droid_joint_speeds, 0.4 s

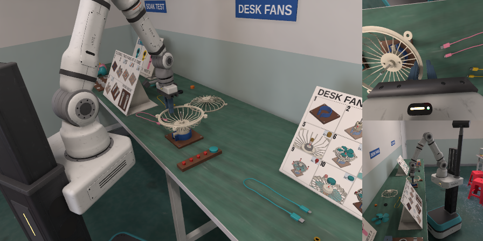R joints 13 24 129 0 27 18, 450 -89 106, 0 0 -100, 50 87 0, 18. Torso joints 523. Base. Camera -437 -687 603, 75 46 -46, 47 -87 -11

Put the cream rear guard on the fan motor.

[0.00, 0.02, -0.01, 0.00, -0.02, 0.00, 0.83, 0.000, 0.000, 0.000, 0.000]
